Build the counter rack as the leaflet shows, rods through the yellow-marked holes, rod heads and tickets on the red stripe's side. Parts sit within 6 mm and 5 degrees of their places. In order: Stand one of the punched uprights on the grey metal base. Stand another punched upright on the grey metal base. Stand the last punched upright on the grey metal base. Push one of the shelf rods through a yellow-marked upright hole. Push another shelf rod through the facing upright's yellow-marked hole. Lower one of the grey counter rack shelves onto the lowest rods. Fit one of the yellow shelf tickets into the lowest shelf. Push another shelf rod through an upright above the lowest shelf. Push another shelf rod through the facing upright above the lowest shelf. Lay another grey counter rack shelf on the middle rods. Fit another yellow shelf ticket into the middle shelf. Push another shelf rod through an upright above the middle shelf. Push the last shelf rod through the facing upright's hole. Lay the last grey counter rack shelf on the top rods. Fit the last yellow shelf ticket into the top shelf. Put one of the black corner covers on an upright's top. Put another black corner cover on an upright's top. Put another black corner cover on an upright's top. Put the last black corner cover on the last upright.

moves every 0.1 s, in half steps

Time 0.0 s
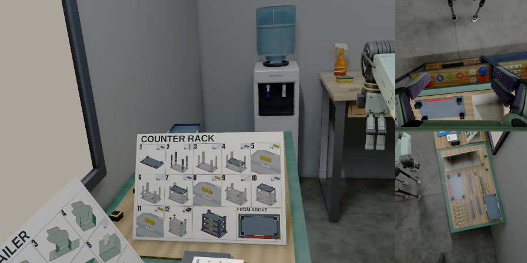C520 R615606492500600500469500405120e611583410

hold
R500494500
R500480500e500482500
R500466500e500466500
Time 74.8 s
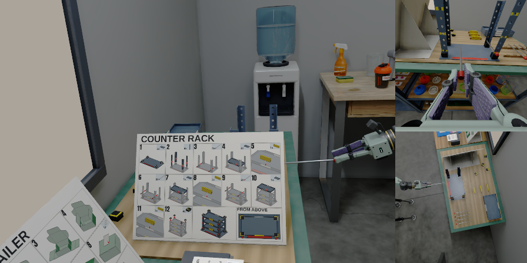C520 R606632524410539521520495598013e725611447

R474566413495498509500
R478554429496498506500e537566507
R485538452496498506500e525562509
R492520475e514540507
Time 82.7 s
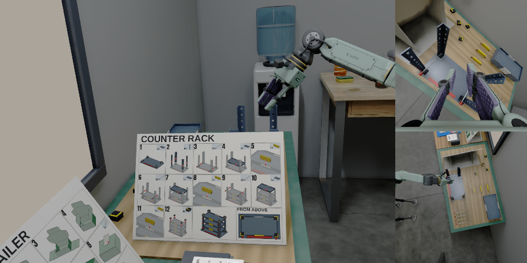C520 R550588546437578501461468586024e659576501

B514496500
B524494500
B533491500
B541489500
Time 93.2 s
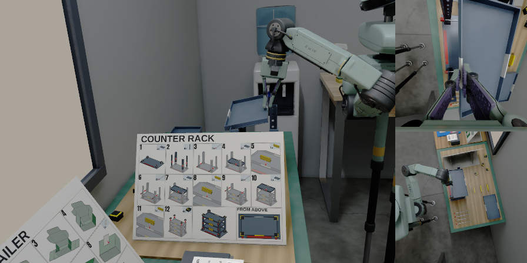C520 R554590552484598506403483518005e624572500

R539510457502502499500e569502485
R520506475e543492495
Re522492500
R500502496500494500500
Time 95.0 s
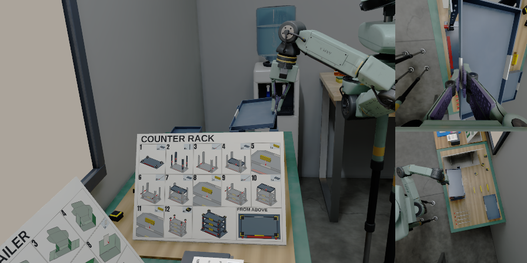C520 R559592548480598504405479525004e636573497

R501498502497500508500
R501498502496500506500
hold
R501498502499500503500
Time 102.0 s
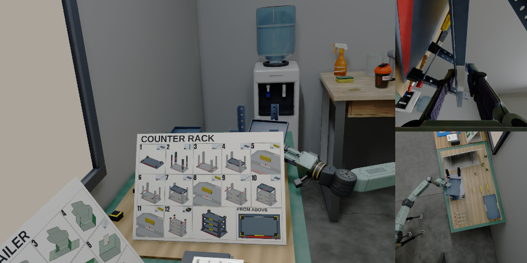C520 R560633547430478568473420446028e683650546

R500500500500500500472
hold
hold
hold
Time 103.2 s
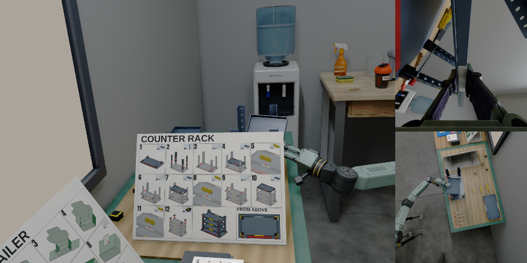C520 R559630546428477566472423442014e685650546

R496458501507490501500
R495452504505488502500
R493448505504488500500
R494450507504488500500
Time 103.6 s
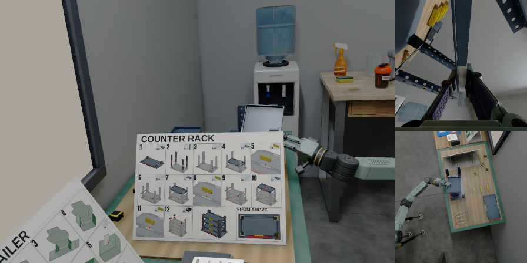C520 R558619547422475558477426437014e688651544

R495448509501486502500
R495446509497486503500
R494448511494490502500
R494450513491490504500
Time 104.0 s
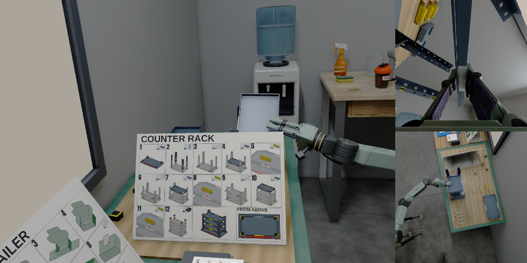C520 R556608549417476551484424437014e691648542

R497450514487490505500
R499456513485494506500
R500460515479496506500
R500466515474496506500
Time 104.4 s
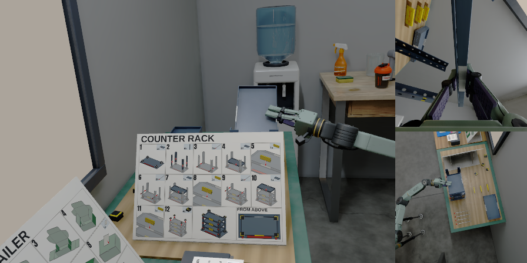C520 R556600552415479549489417446014e692642538

R504470516469498508500
R506472515467500509500
R503476512467502509500
R501480508467500509500
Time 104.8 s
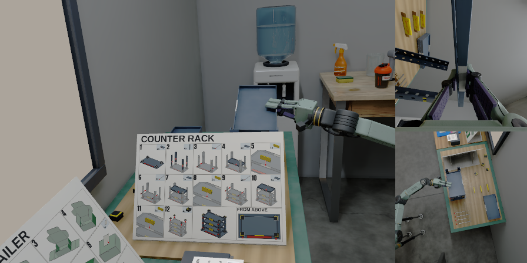C520 R557594555416488553494405468014e692634536

R501486504470500510500
R502490499471500509500
R499496492479498513500
R496500484485498517500
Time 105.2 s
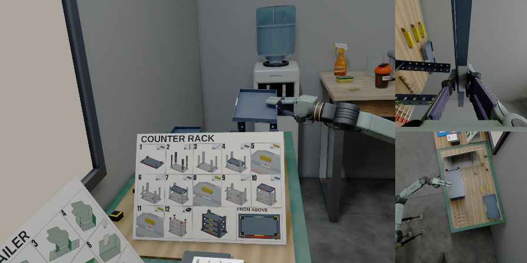C520 R557592554416493554502401490014e691631535

R493508477491498516500
R491510473496498517500
R494506481499500513500
R497504488499500509500
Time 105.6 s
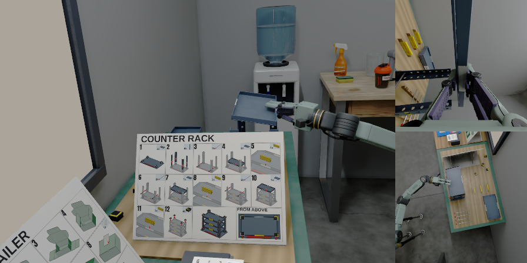C520 R555594550417486555512401493014e687636538

R500500494
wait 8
R500498500
hold
R500496500
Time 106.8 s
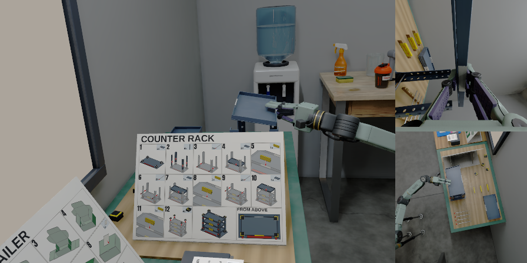C520 R555594549417486554513401494014e687637538

hold
R500498500
hold
R499504503501500502500
R498506505
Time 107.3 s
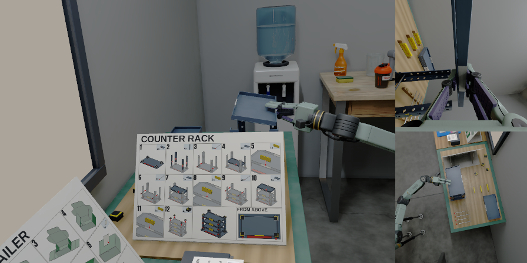C520 R555595549417485554513401493014e687637538

R496508506
R499508503
R500510500
R499508496
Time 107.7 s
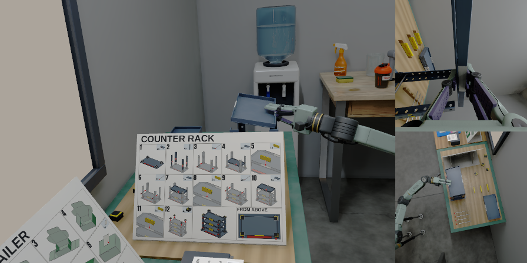C520 R554597550417485554513401493014e687638539

R498506494
R500506494
R500508496
R502508499
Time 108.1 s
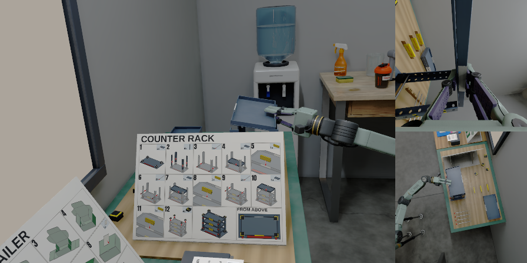C520 R554599549417485554513401493014e686639539

R503506503
R506504504
R509504505
R506506504
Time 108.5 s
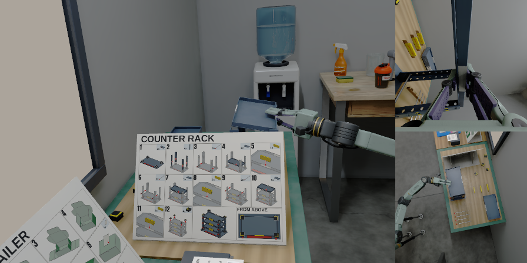C520 R555600549417485554513401493014e688641540

R503508501
R502510499
R500508496
R500506494
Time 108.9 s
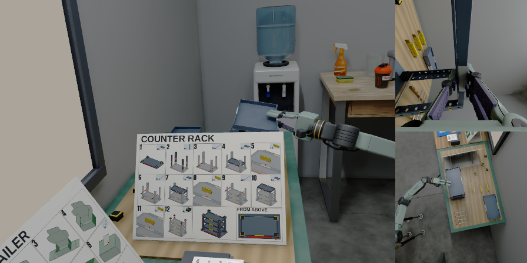C520 R556602549417485554513401493014e688642540

R498506494
R499508498
R500508500
hold
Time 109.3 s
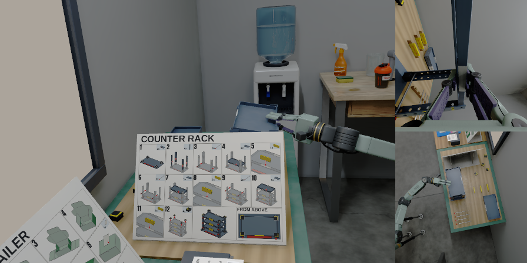C520 R555604549417485554513401493014e688643540

hold
hold
R500518500500500500500
R500540500499500498500
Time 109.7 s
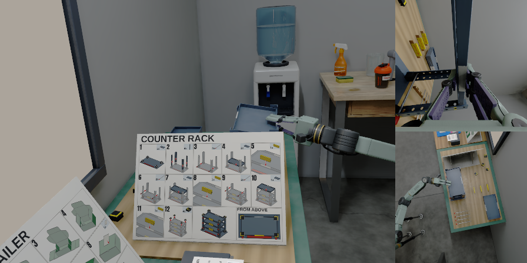C520 R555606548417486554513401494014e688643541

R500552500499500496500
R499554503498500494500
R499556503496500495500
R499556503496500495500
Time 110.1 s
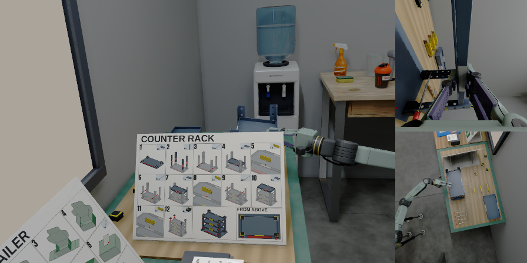C520 R555620549417491554508400496014e689648542

R501558502498500494500
R501554502499500496500
R501558502496500495500
R499558503496500495500
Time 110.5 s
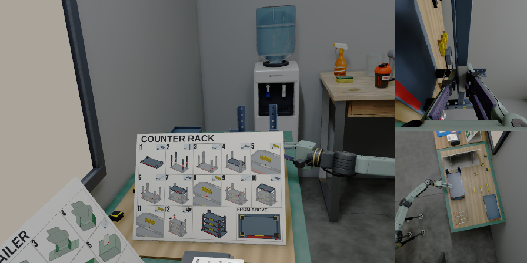C520 R555633549416496555503400498014e690652544

R498552501499500496500
R499546503499500496500
R498536501499500496500
R500522500
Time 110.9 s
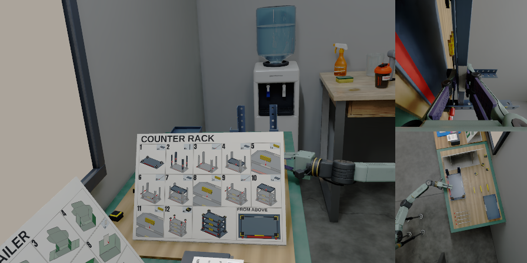C520 R555642549416499555500400499014e691654546

R500508500
hold
R500498500
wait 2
R502500499
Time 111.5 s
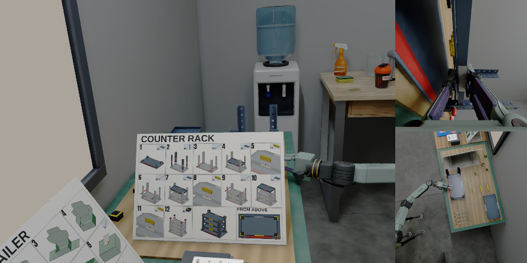C520 R555643549416499555500400499014e690655546

R502504499
R500508500
R500508500
R500508500
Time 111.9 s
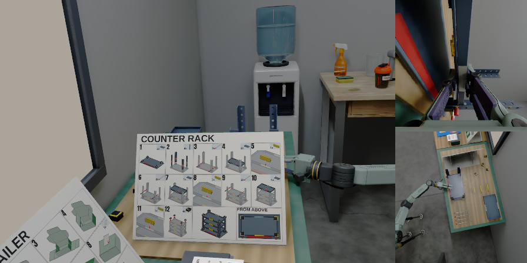C520 R555645549416499555500400499014e690655546

R500506500
R500500500
hold
hold
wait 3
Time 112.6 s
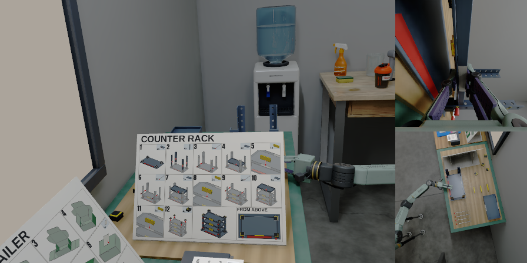C520 R555645549416500555500400500014e690655546

R500500500500500500514
R500500500500500500513
hold
hold
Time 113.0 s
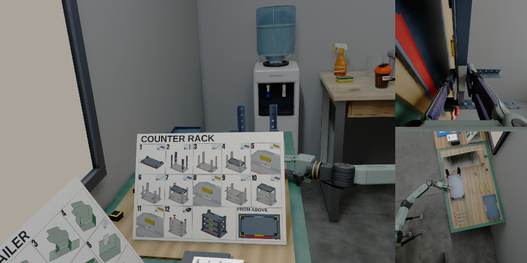C520 R555645549416500555500400500026e690655546

hold
R513500490
R534500478
R549500467
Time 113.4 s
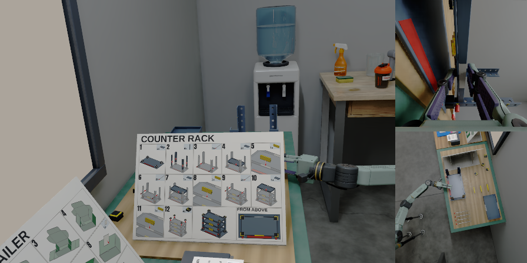C520 R557645548416500555500400500028e693656546

R553498466
R546486471499504496500
R537470481496506491497
R522442496494510485500
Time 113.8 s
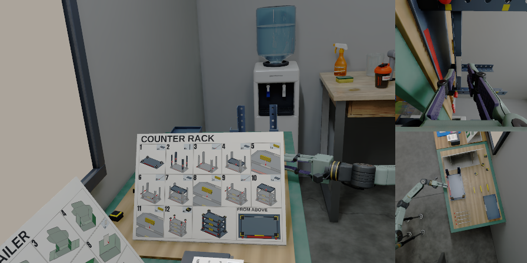C520 R567643541417502556498400500028e701654543

R508414510490514480500
R498400522488516475500
R492394529486516471500
R488396539484514470500
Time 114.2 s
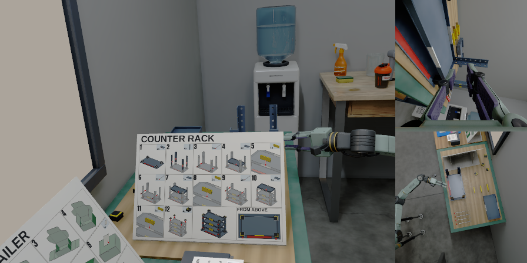C520 R569624544425519563482402509025e696632533

R484398552482512471500
R483404559480508471500
R482406563478506472500
R482410568475504471500
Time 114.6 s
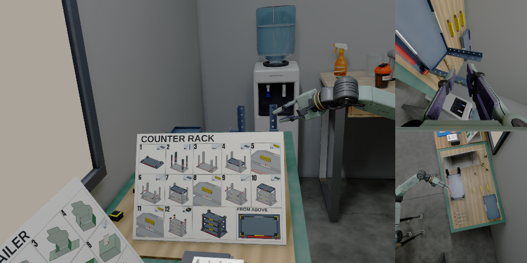C520 R565602555437544564462411524025e686604533

R482414574477502470500
R484424579479500470500
R486440577482498471500
R487456564487498477500
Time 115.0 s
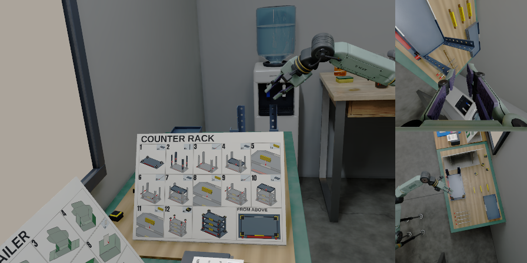C520 R562584573452569555442429539025e673579545

R491472547490498485500
R495486526
R499494509499500498500
hold
